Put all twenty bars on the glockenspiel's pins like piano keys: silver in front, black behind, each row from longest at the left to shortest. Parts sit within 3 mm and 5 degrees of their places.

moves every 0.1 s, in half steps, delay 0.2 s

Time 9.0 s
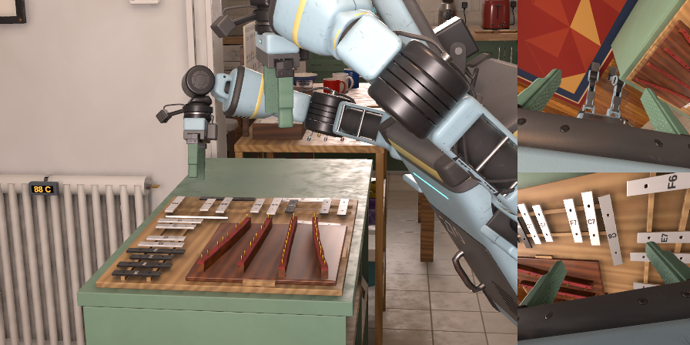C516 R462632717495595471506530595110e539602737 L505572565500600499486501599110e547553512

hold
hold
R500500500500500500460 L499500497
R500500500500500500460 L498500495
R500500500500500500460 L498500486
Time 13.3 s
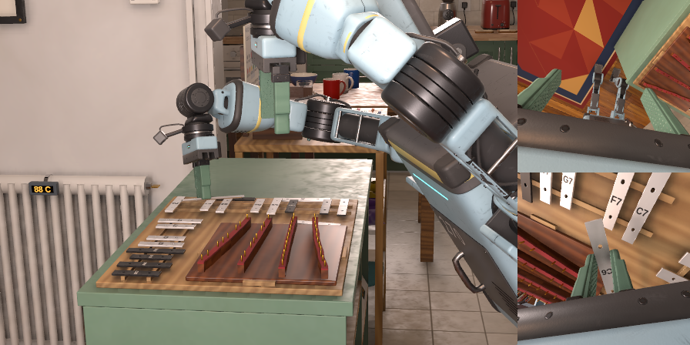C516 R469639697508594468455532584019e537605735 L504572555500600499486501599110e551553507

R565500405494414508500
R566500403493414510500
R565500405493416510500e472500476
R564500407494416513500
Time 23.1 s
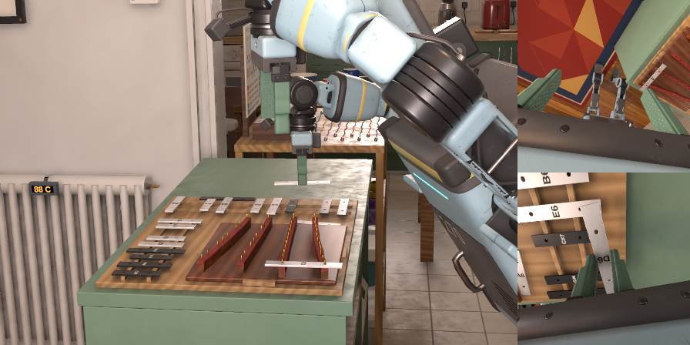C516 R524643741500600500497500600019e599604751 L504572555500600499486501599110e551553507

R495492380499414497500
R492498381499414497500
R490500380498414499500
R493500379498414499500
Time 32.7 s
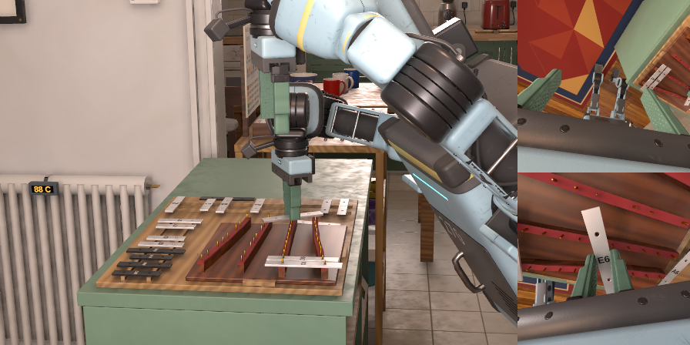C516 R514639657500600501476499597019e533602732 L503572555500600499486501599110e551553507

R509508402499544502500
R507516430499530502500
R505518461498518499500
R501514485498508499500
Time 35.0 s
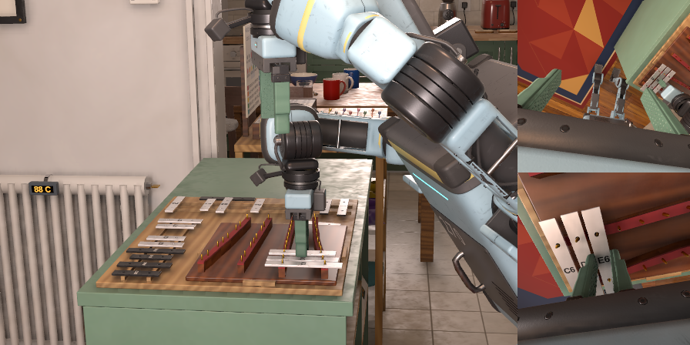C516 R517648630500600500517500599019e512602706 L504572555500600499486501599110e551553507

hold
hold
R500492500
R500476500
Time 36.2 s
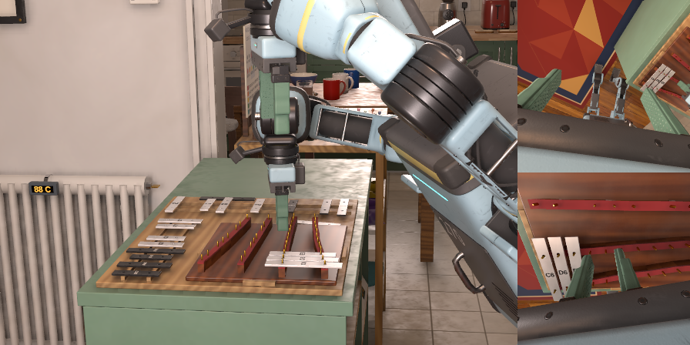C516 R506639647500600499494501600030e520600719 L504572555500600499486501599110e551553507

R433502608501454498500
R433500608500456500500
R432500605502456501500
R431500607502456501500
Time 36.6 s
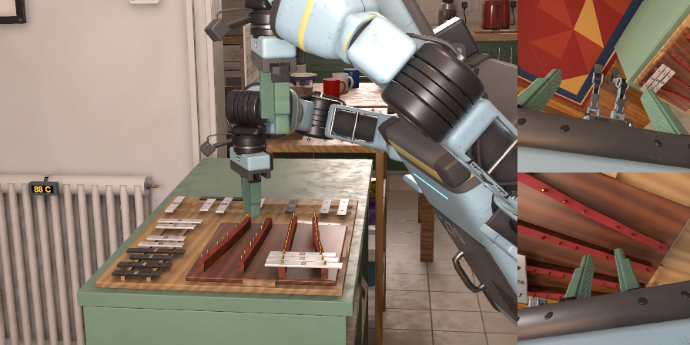C516 R492639671501600499461501592030e532602732 L504572555500600499486501599110e551553506

R432500605502456501500e516498512
R432500605502456501500e510492507
R432500605500456500500
R431500607499456502500
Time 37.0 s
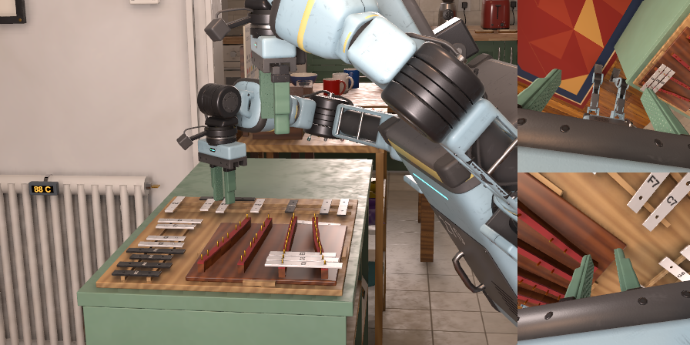C516 R479639692500600500436500577030e538603736 L504572555500600499486501599110e551553506

R430502604501456503500
R430504604502456501500
R437510594502458501500
R446518581501464503500
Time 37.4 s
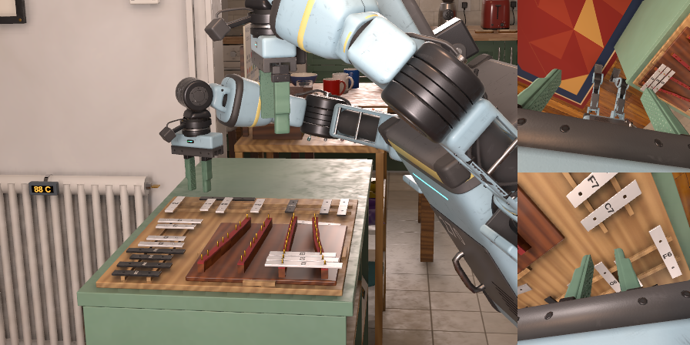C516 R462639718500600499413501549030e536603735 L504572555500600499486501599110e551553507

R451524570501470503500e463488462
R460532556504476502500e459488461
R468536544504480502500e463498460
R479532525502488501500
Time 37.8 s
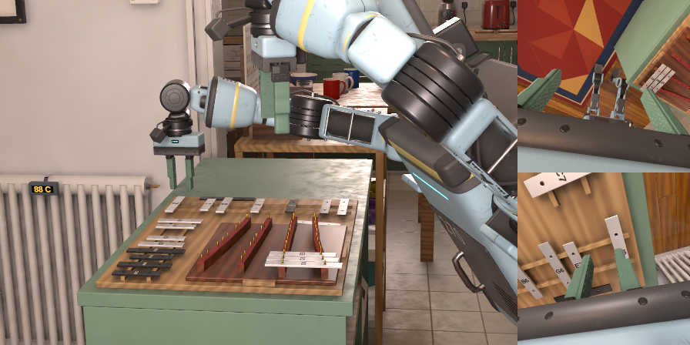C516 R452643736500600499403501525030e528601727 L504572555500600499486501599110e551553507

R489520508
R494508499
R496502498
hold
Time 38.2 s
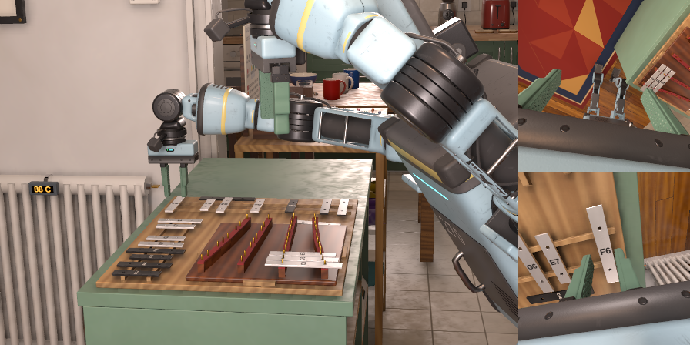C516 R448649742500600500402500518030e522602721 L503572555500600499486501599110e551553507

hold
R496510498500498500500
R496518498
R496522498
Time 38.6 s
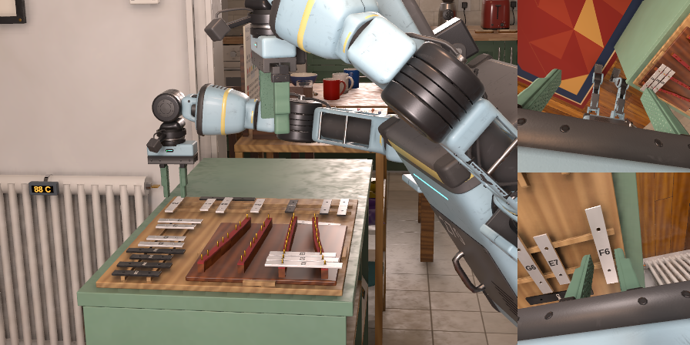C516 R448649741500600500402500518030e522602721 L504572555500600499486501599110e551553507

R498522499
hold
hold
R500500500
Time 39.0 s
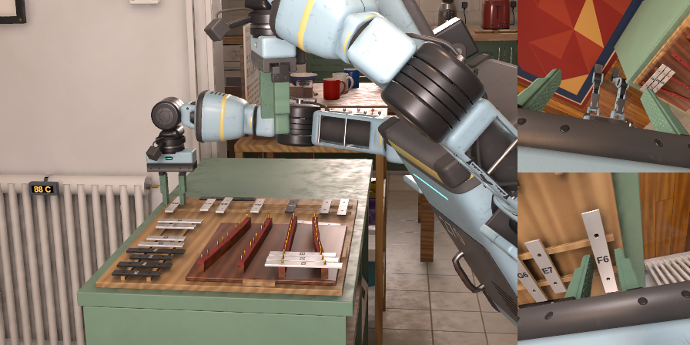C516 R447654741500600500401500517030e521604720 L504572555500600499486501599110e551553507

hold
hold
hold
R500500500500500500470
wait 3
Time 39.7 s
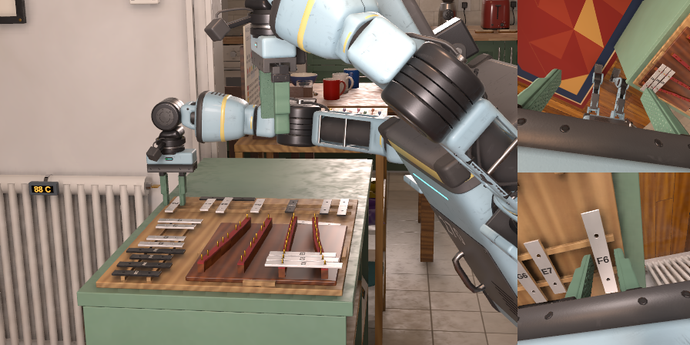C516 R447654741500600500401500517029e521604720 L504572555500600499486501599110e551553507

R500488500
R500466500
R505452494500502500500
R512452484502506501500
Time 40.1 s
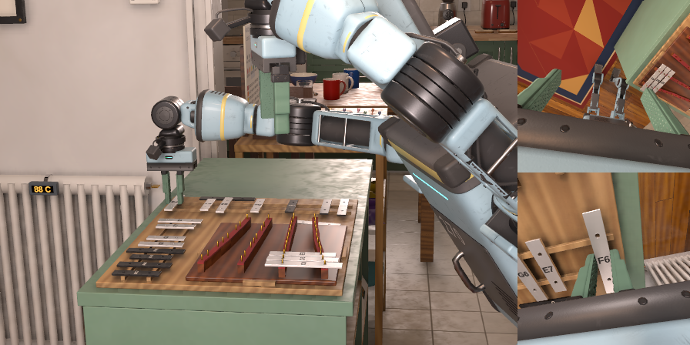C516 R447652741500600500401500517019e521604720 L503572555500600499486501599110e551553507

R521460470500514500500
R532470451500522500500
R543478438500526500500e548498547
R553486426498532499500e548502543
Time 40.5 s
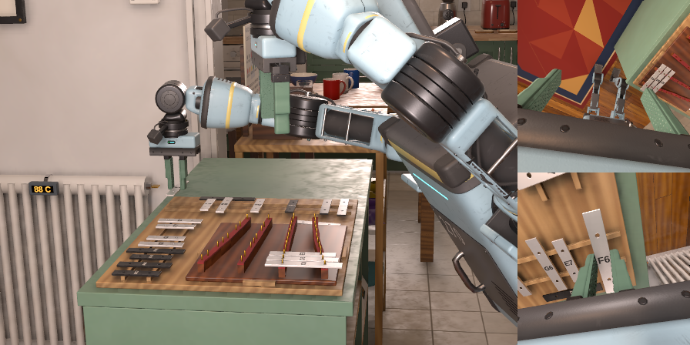C516 R450643737500600500403500523019e525600724 L504572555500600499486501599110e551553507

R559490413498538499500e543506536
R563496404498542499500e537506529
R567498401498544499500e529502523
R568500399498544499500
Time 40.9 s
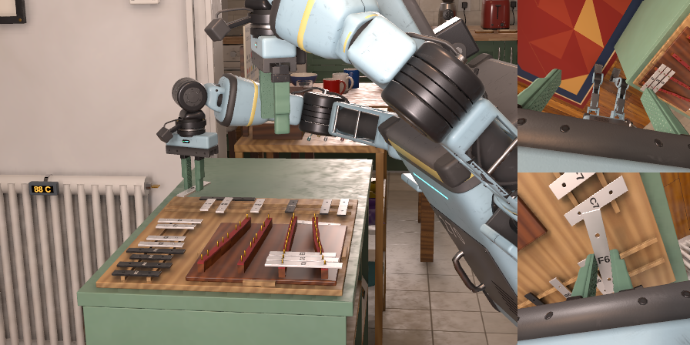C516 R462640719499600501413499549019e535601734 L504572555500600499486501599110e551553506

R569502398499544497500
R569500398498544499500
R569500398498544499500
R568500399498544499500e486492491
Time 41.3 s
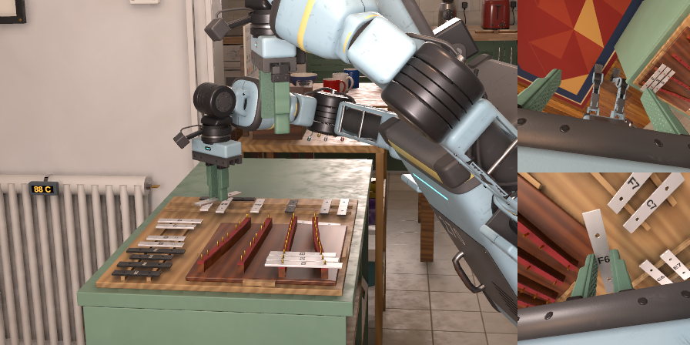C516 R477640696499600501434499575019e540602737 L504572555500600499486501599110e551553507

R567500397498544499500
R567500397498544499500
R569500398498544499500
R569500398498544499500
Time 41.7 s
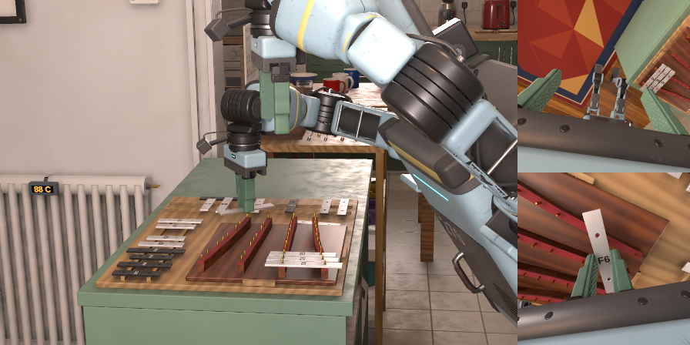C516 R492639674499600501462499593019e537601735 L504572555500600499486501599110e551553507

R568500395498544499500e446484450
R566502399498542499500e444478440
R563506404498540499500
R550514422498534499500
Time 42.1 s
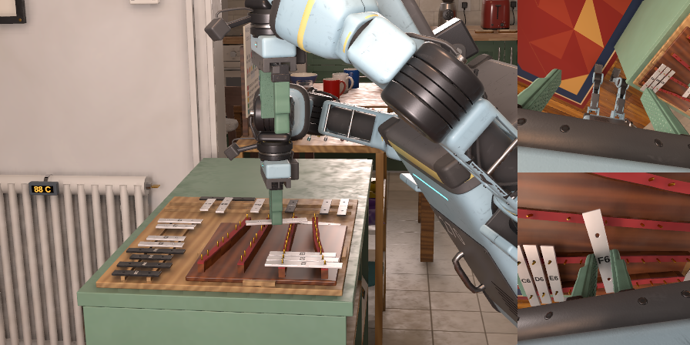C516 R507640652499600501495499600019e527599727 L504572555500600499486501599110e551553507

R534522447498522499500
R518522471498512499500
R508514488
R502506496
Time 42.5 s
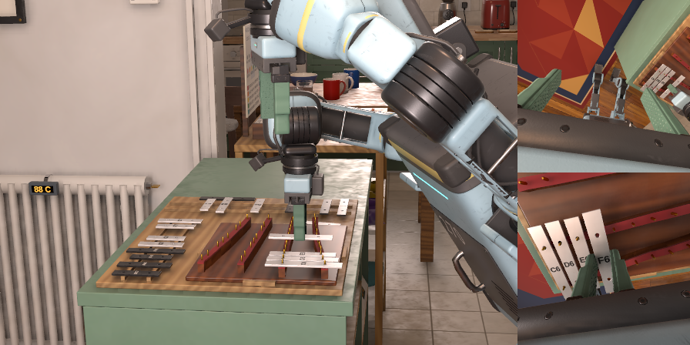C516 R517643638499600501516499599019e518597714 L504572555500600499486501599110e551553506

hold
R500500500
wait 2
R500500500
R501502498
R501504498
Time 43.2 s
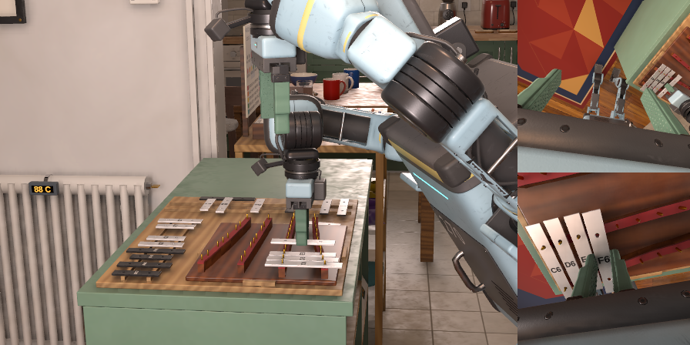C516 R517645637500600500517500599019e517598713 L504572555500600499486501599110e551553506

R500506500
R500508500
R500508500
R500508500
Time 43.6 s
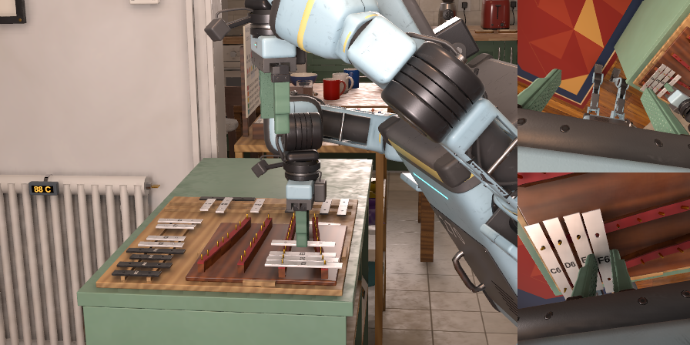C516 R518646637500600500517500599019e516598713 L504572555500600499486501599110e551553506

R500508500
R500506500
hold
hold
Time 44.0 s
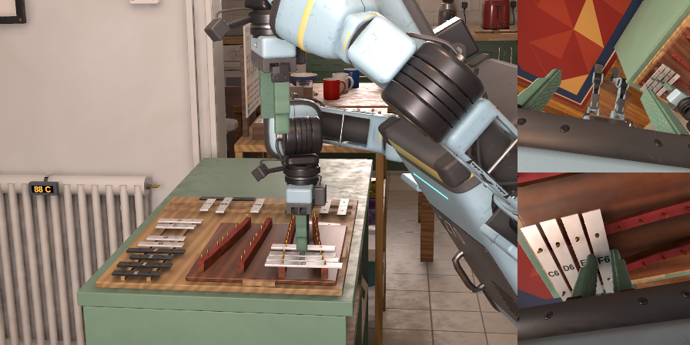C516 R518647637500600500517500599019e516599713 L504572555500600499486501599110e551553506

R500500500500500500514
R500500500500500500511
hold
hold
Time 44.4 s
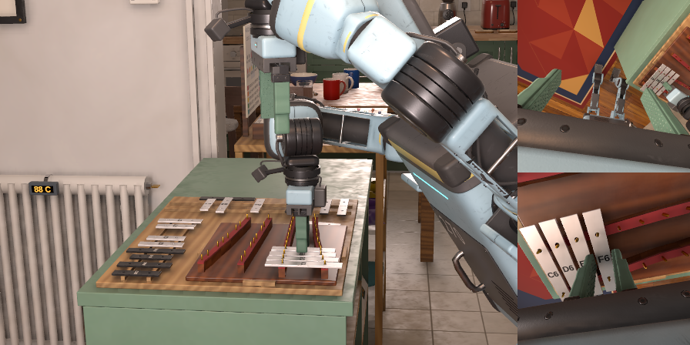C516 R518648637500600500517500599023e516600713 L504572555500600499486501599110e551553506

hold
R500488500
R500470500
R496464509500496500500
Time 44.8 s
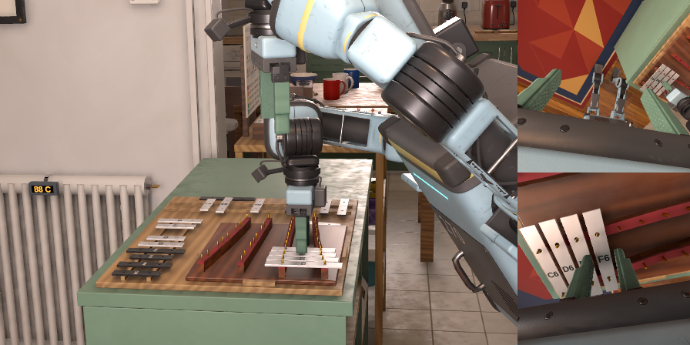C516 R518648637500600500517500599030e516600713 L504572555500600499486501599110e551553506

R491468523500490500500
R480476552500478500500
R465484583501464498500e553502570
R457492604501454498500e572510581
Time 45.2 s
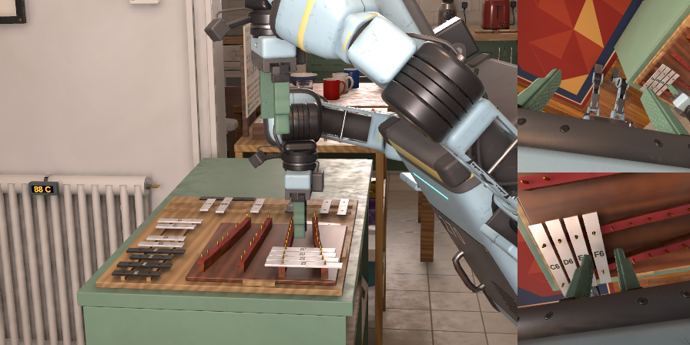C516 R517641639500600500513500599030e518597715 L504572555500600499486501599110e551553506

R454496615500446500500e579514580
R451500621500444500500
R451500623500444500500
R451500623502444501500
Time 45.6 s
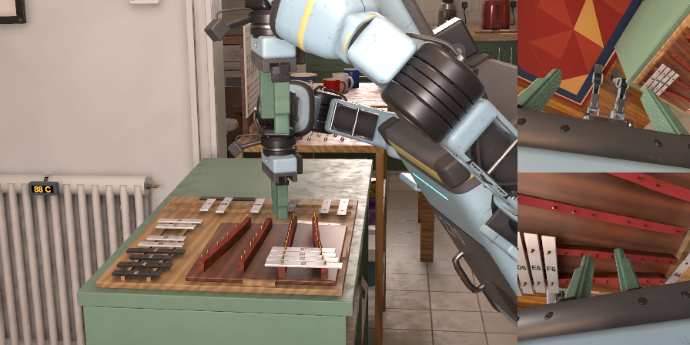C516 R507639664500600500475500597030e533599732 L504572555500600499486501599110e551553507

R451502623502444501500
R449500622502444501500
R449500622502444501500
R450502620502444501500
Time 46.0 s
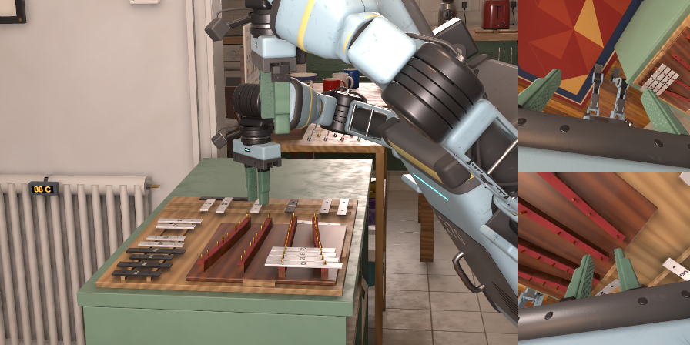C516 R497639688500600499442500581030e548602742 L504572555500600499486501599110e551553507

R449506622503444499500
R450516618500444500500e503500504
R452530610500448500500e497498501
R462540590502458501500
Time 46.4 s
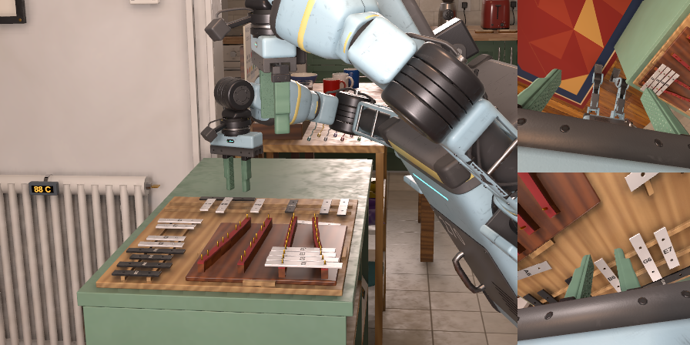C516 R486639715500600500413500550030e554603745 L504572555500600499486501599110e551553507

R473544562502470501500
R484536534502484501500
R490520511
R496508500
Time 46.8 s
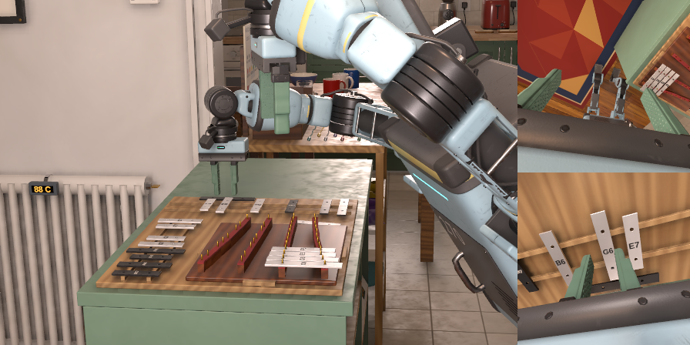C516 R478648736501600499402501519030e553604745 L503572555500600499486501599110e551553507

R499502497
hold
hold
R498510499502498501500
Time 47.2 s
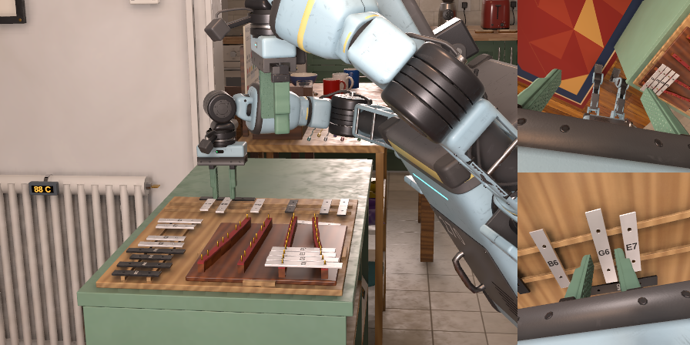C516 R477650736500600500402501518030e553605744 L504572555500600499486501599110e551553507

R498518499
R500520500
R500518500
R501512498
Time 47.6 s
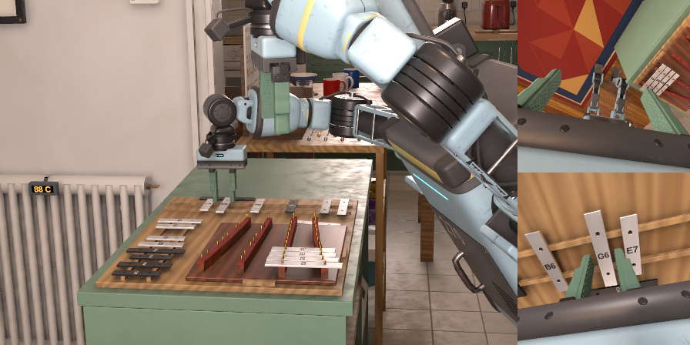C516 R477652736500600501401500517030e553605744 L504572555500600499486501599110e551553507

hold
R500500500
hold
R500500500498500499470
hold
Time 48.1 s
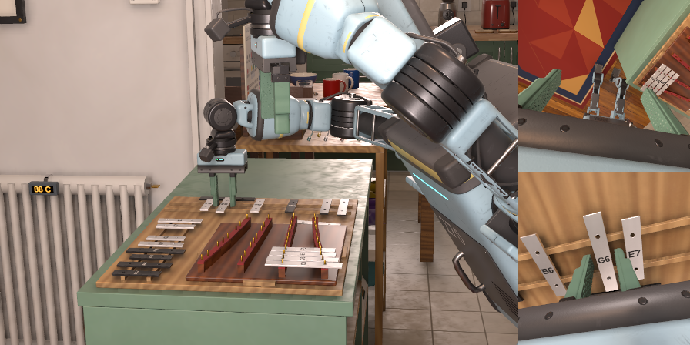C516 R477654736500600501401500517030e553605745 L504572555500600499486501599110e551553507

hold
hold
R500496500
R500478500
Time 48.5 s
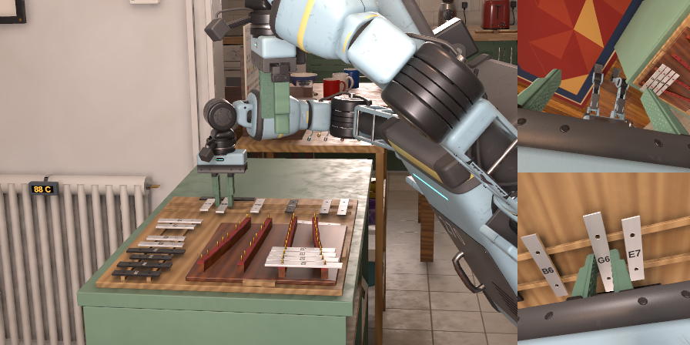C516 R477654736500600500401500517019e553605745 L504572555500600499486501599110e551553507

R501456498
R505450489502506501500
R511454472502514501500
R522462444500528500500
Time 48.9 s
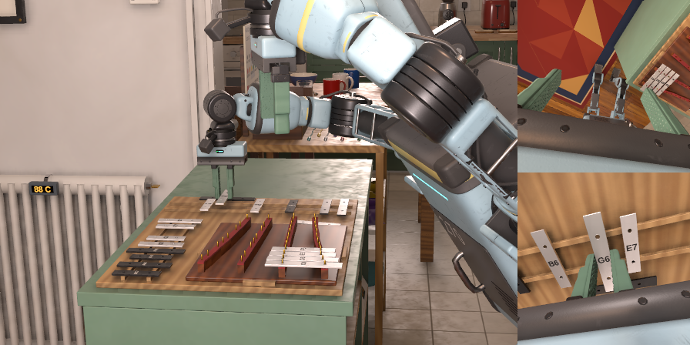C516 R477649736500600500401500517019e553605744 L503572555500600499486501599110e551553507

R537470418498540499500
R546480398500548500500
R549488388500554500500
R550496386498556499500e490494498
